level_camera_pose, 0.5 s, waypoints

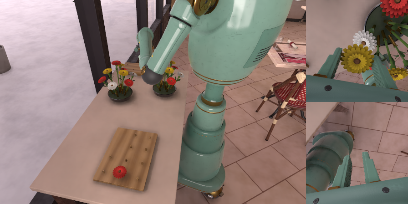R 408 547 1249, 0 100 0, 69 0 73, 22. L -3 545 940, 19 98 -5, 77 -12 62, 56. Base. Camera 1551, 0 63 77, 100 0 0
R602637562500600500569500573022 L499636485519598495577488562056 B500500500

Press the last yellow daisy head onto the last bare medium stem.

L503633509523597495576485563046
